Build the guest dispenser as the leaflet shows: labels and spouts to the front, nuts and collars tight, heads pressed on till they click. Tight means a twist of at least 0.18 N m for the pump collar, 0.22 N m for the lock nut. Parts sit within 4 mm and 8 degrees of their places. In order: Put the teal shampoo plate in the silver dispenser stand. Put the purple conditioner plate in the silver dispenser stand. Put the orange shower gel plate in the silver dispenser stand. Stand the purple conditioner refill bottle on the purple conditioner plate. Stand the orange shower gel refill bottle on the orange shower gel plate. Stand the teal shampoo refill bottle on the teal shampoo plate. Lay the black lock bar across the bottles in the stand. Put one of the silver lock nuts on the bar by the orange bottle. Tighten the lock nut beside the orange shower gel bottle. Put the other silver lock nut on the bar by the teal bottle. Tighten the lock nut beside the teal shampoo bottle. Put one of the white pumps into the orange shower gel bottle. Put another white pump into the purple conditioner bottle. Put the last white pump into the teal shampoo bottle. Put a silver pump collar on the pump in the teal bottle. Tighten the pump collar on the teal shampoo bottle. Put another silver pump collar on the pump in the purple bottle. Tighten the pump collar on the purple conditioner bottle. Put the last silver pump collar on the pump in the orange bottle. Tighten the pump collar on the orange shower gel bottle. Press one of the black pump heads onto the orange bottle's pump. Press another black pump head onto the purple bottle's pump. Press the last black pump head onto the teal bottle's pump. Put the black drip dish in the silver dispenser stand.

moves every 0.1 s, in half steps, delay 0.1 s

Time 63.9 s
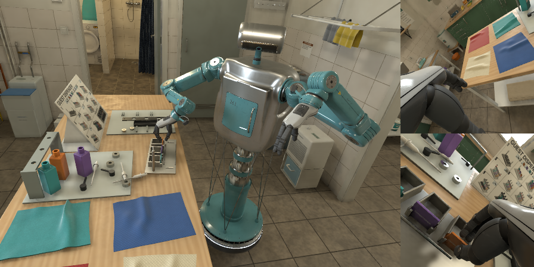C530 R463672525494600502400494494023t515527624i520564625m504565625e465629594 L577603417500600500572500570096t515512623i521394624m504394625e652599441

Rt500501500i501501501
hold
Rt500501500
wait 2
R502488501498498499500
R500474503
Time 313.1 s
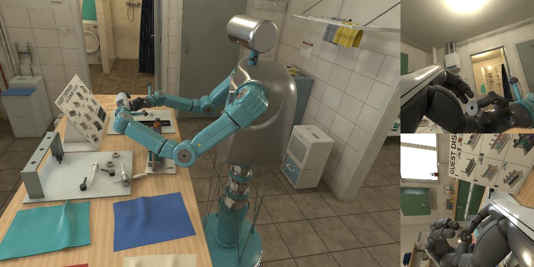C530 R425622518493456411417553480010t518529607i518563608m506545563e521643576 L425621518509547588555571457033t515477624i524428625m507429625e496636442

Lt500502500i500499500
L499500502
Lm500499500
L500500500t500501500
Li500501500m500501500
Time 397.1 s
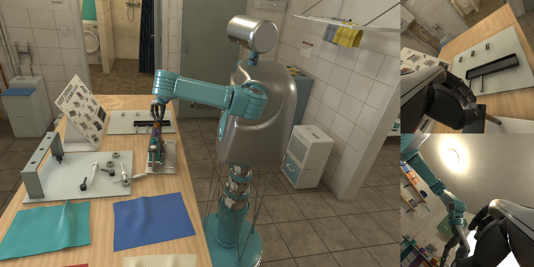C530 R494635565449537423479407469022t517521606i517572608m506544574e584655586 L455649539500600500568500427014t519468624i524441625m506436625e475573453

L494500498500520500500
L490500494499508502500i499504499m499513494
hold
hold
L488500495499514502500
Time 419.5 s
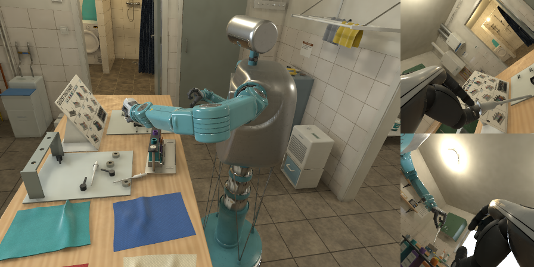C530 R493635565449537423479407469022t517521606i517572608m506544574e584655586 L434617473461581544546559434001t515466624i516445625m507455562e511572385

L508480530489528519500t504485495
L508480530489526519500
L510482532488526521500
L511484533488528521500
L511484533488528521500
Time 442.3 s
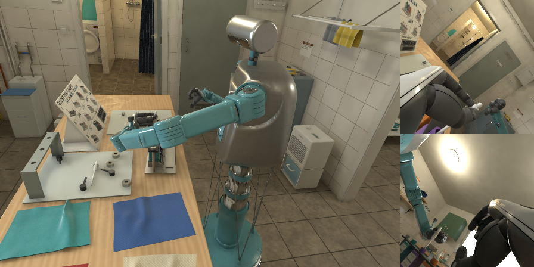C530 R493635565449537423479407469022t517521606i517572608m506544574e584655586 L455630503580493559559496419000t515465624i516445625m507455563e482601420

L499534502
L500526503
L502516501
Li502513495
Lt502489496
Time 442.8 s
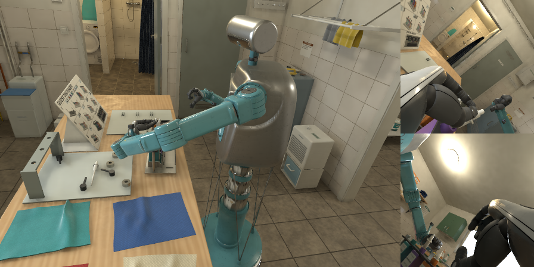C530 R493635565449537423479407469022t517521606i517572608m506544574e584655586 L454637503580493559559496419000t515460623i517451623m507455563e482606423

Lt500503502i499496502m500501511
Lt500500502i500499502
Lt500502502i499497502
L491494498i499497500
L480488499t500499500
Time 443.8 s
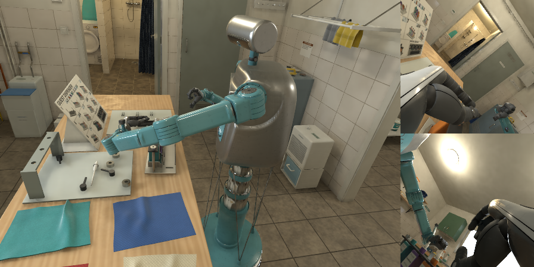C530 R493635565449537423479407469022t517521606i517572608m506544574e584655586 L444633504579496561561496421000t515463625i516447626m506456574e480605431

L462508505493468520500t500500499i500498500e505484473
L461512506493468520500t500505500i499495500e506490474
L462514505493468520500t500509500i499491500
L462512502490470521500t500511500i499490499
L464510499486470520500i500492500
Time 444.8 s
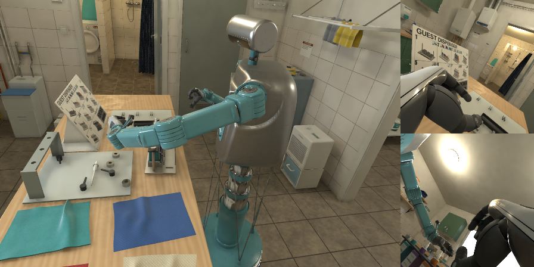C530 R493635565449537423479407469022t517521606i517572608m506544574e584655586 L422639506531532589592513463017t515476624i515431625m507456574e483600418

L462514492478472513500
L466514490477472512500
L468512489475474511500
L470514486475474511500
L472514484473474511500
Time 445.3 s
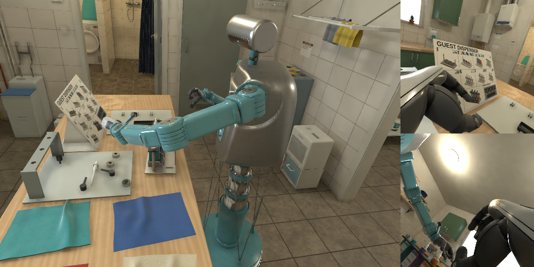C530 R493635565449537423479407469022t517521606i517572608m506544574e584655586 L411643503504552585597519484017t515476624i515431625m507456574e484600415

L473514483471476507500
L474512484469478506500
L474512484471478504500
L477514481471478504500
L478514479469480503500
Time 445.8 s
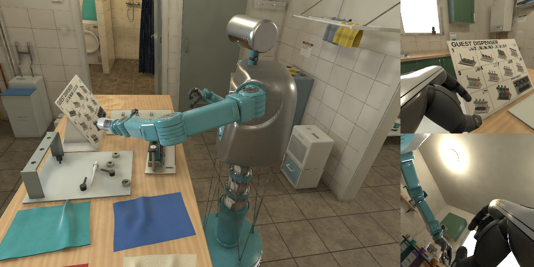C530 R493635565449537423479407469022t517521606i517572608m506544574e584655586 L403648498483572568597524499017t515476624i515431625m507456574e483596417

L481514479466480500500
L484512479466480497500
L487512478467482496500
L486512476467484496500e485464540
L488512474465484495500
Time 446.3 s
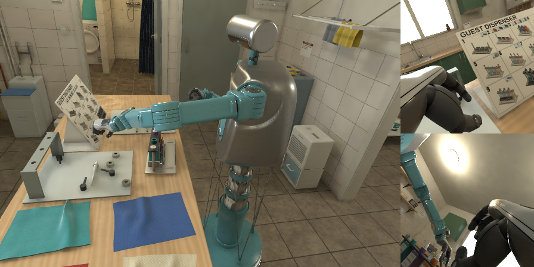C530 R493635565449537423479407469022t517521606i517572608m506544574e584655586 L398652491474588540596525509017t515476624i515431625m507456574e479588424

L491510477465484492500
L495512478466486490500t500499500
L498510477466486487500
L499508476466486487500i500501500
L498508480466488487500t500497500i500504500e494506542
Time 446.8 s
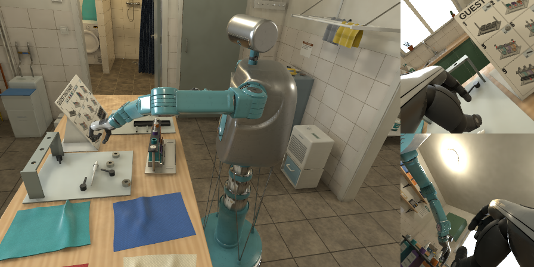C530 R493635565449537423479407469022t517521606i517572608m506544574e584654586 L396655483478597508597521515016t515475624i515431625m507456574e476582435

L497512482468490489500t500500501i500501500e495522537
L497524482476492491500
L498534480488494495500t500501500
L496546483494498498500
L492554491
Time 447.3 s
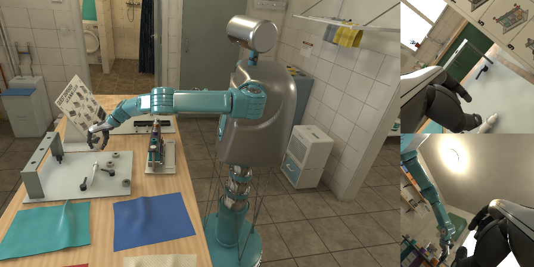C530 R493635565449537423479407469022t517521606i517572608m506544574e584655586 L396660477487598484597516519015t515475625i515432625m507456574e475586443

L494548498
L498536496
L500520497
hold
hold
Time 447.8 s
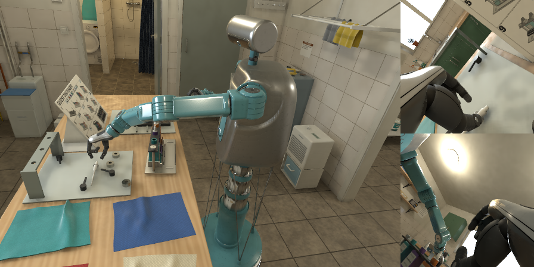C530 R493635565449537423479407469022t517521606i517572608m506544574e584655586 L395671475487598483597516519015t515475624i515432625m507456574e475594446

L498510499
L497518495
L495522493t501495499i501505499m500500499
L494522495502500501500t501498500i500502500m499500500
L495522496t500496499i500504499
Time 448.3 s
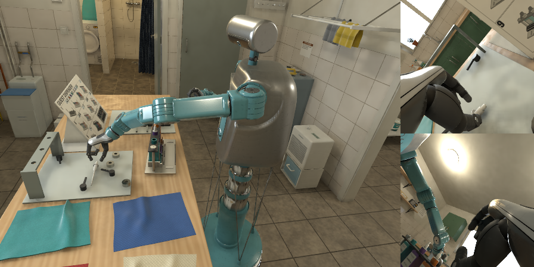C530 R493635565449537423479407469022t517521606i517572608m506544574e584655586 L394674474487598483597516519014t515474624i515433625m507456574e475596447

L497518497t501492498i501508498m500500498
L498514496t500499500i500501500m500500501
L500512497t500496499i500504499m500500498
L498510499t500505502i499495502m500500501
L498510499i499496501m500500501
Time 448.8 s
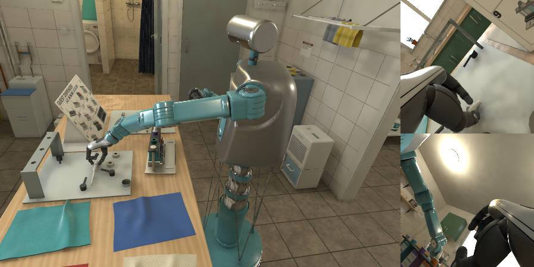C530 R493635565449537423479407469022t517521606i517572608m506544574e584655586 L393679473487598483597516519006t516469623i516438624m506456573e476600449

hold
L500504497501500498500t500502500
L501504498
Lt499502500
hold
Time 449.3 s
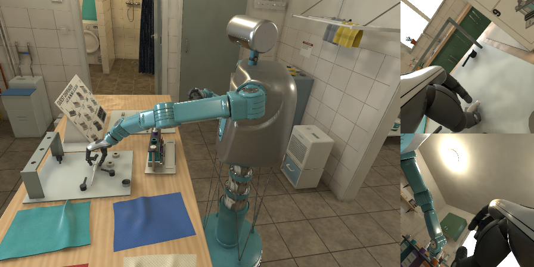C530 R494635565449537423479407469022t517521606i517572608m506544574e584655586 L393679473487598484597516519010t516471624i515435625m506456574e476601449

Lt499498501i500505500
hold
Lt500497501i501505500
Lt500496500i501506500
Lt500495500
Lt500494500i500505500
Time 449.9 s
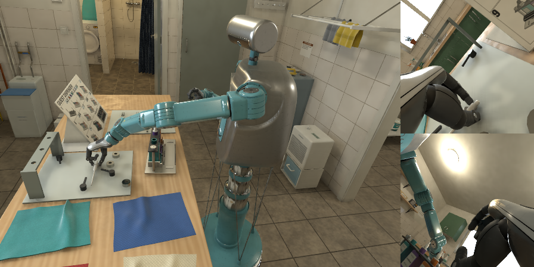C530 R494635565449537423479407469022t517521606i517572608m506544574e584655586 L393679474488598484597515519005t515469625i516440626m506456574e476601449

Lt500493500i500503500
Lt500494498i500504498
Lt501491497i501508497m500500497
Lt501489496i502510496
Lm500500497
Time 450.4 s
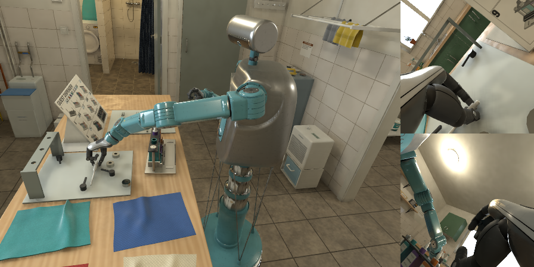C530 R494635565449537423479407469022t517521606i517572608m506544574e584655586 L393679474488598484597515519002t515467625i516443625m506456574e476601449

Lt501489496m500500497
Lm500500497
Lt501489497m500500497
hold
Lm500500497
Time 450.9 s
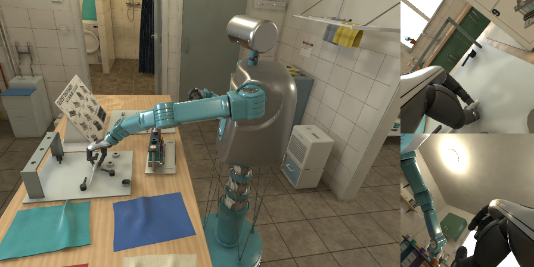C530 R494635565449537423479407469022t517521606i517572608m506544574e584655586 L393680473488598484597515519001t515466624i517444625m506456569e476601449

L497494497
L497486497
L498478499t501491498i501508498m500500497
L500476500t501494498i500505498
L500478500t501495499i500505499m500500499
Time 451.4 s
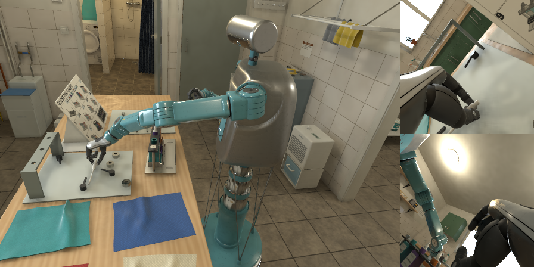C530 R493635565449537423479407469022t517521606i517572608m506544574e584655586 L393676473487598484597516519001t515466625i516443626m506456565e476599448

L500484500m500500502
L500488500
Lm500500502
hold
hold
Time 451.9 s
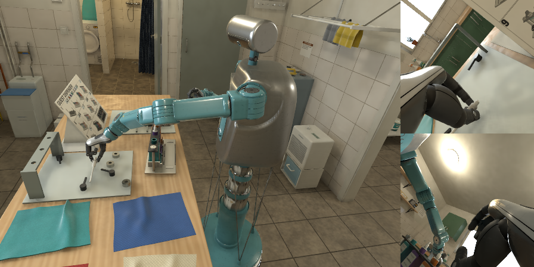C530 R493635565449537423479407469022t517521606i517572608m506544574e584655586 L393673473487598484597516519002t515467625i516443626m506456567e475597446

L500490500
L503474500
L509452502
L514436502501502498500
L523434504511508493500
L530438502520516488500t500493498i501507498m500500501
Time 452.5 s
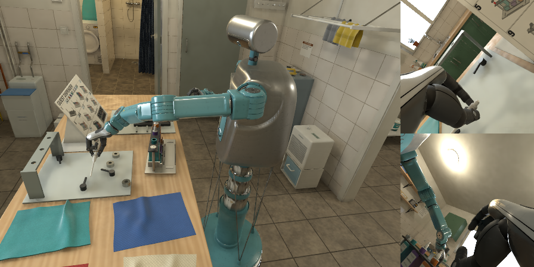C530 R493635565449537423479407469022t517521606i517572608m506544574e584655586 L395664474487598485597515519002t515467625i516443626m506456567e475590441

L536442504526522485500m500499500
L537442505527524483500t501491497i502508497m500500499
L537440502527522483500i502509496m500500497
L535440498527522483500t501490497i501510496m500500497
L535440498527522483500e525476445
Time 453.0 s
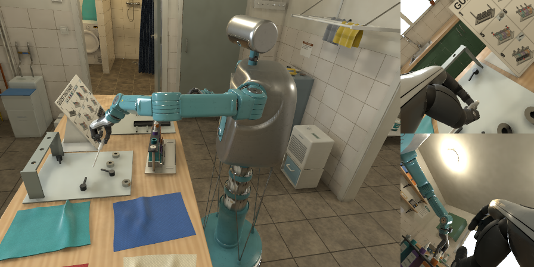C530 R493635565449537423479407469022t517521606i517572608m506544574e584655586 L404648475498600507600501503001t515466624i517443626m506456566e479580422

L538442501527524483500i501510497m500499498e525482451
L538444501527524483500e523492457
L536446501527522483500
L537452502527522483500
L539458506527522483500
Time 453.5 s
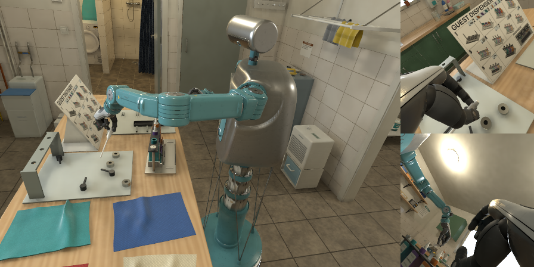C530 R494635565449537423479407469022t517521606i517572608m506544574e584655586 L415633476516595528598489481002t515466624i516444626m506455563e486577410

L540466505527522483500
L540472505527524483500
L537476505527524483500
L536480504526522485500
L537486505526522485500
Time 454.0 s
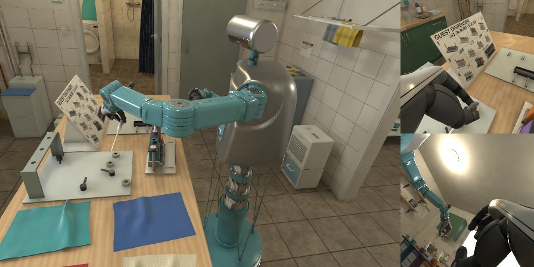C530 R493635565449537423479407469022t517521606i517572608m506544574e584655586 L426623478536582544589484458002t515466624i516444626m506455563e489581404

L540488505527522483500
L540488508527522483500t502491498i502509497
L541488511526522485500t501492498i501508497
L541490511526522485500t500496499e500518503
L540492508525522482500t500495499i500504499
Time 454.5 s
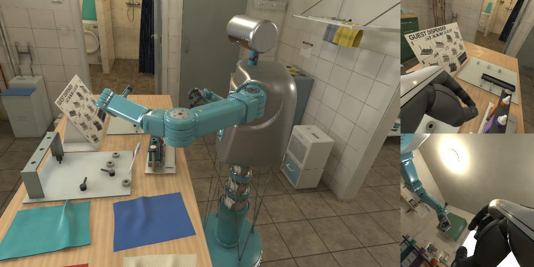C530 R493635565449537423479407469022t517521606i517572608m506544574e584655586 L437619480555564553577485438000t515461623i517449624m506455563e490588403

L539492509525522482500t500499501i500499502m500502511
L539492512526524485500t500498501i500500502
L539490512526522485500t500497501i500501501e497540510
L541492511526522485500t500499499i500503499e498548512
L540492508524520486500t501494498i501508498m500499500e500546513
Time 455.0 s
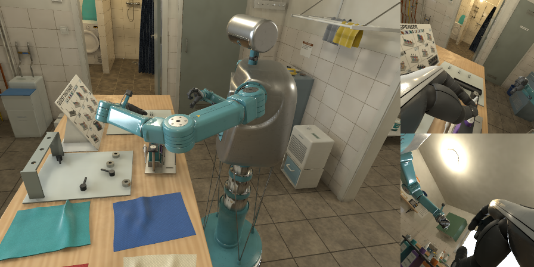C530 R493635565449537423479407469022t517521606i517572608m506544574e584655586 L448616483574543552561492421000t515460625i517447626m506457573e490594405

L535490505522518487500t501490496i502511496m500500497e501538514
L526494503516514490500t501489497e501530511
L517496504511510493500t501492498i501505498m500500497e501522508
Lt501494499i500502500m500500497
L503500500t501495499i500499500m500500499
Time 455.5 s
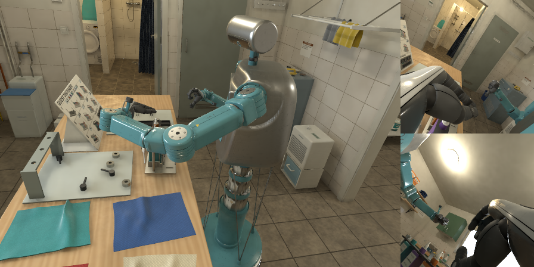C530 R493635565449537423479407469022t517521606i517572608m506544574e584655586 L457613484584527547548501412000t515461625i517452625m506457571e490604407

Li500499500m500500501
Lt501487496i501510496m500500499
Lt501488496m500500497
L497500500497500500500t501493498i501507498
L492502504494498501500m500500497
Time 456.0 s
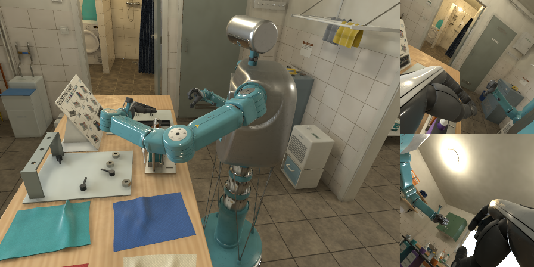C530 R493635565449537423479407469022t517521606i517572608m506544574e584655586 L457613484585526546547501412000t514458624i516448626m506456569e490604407

L485506508487494503500t501495498i501506498m500500499e496498505
L478508513481488505500t501498499i500502499m500500503e493490505
L472508515474486507500t501503500i500497500m500500506
L469510518470484508500t501504500i500495500m500500506
L466516519468484507500t501504500m500500505
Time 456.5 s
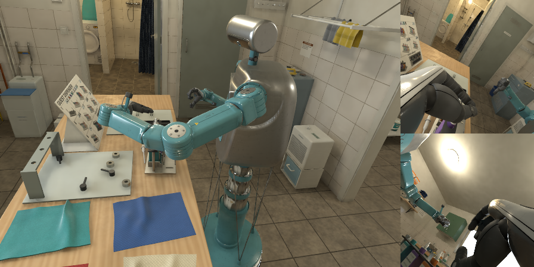C530 R493635565449537423479407469022t517521606i517572608m506544574e584655586 L453615487581535548553491416000t514460624i516447626m506457569e489601409

L465516517468484507500t500503500i499496500
L463518516467482509500t500503500i499497500
L466518516467482509500
L469516518467484509500t500503500i500497500
L469514518467484509500t500502500i500498500
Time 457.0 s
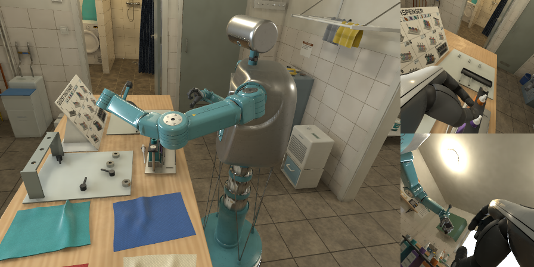C530 R493635565449537423479407469022t517521606i517572608m506544574e584655586 L443620491571554546566471431000t515464624i516442625m506457574e485594412

L471516520467482509500t500502500i500497500
L475518521467482509500
L478520523467484509500t500502500i499498500
L481524526467484509500e485466534
L484528528467484509500t500502500i499498500
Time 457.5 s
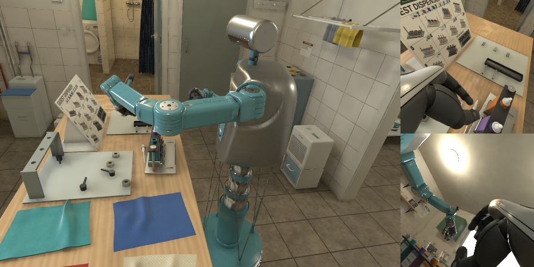C530 R493635565449537423479407469022t517521606i517572608m506544574e584655586 L435625496560571536578459453004t515467624i516439625m506457574e480587420

L486534532467484509500
L489540535467484509500t501502500i500498500
L495542537467484509500t500501500
L499542536468482510500t500502500i500498500
L500544534468482510500
